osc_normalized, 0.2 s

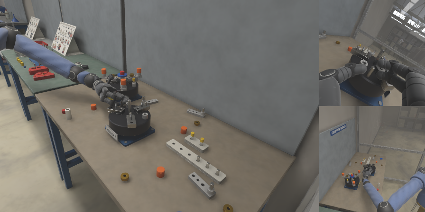R 304 -880 110, -69 -72 -10, -68 59 44, 24, tips 0 -24 158, 15 22 160, -15 22 160. Base. Camera -501 -1015 540, 88 -4 -48, -2 -100 5

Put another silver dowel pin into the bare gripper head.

[0.004, 0.007, 0.005, 0.000, 0.000, 0.000, 0.68, 0.000, 0.000, 0.000, 0.000, 0.000, 0.000, 0.000, 0.000, 0.000, 0.000, 0.000, 0.000]
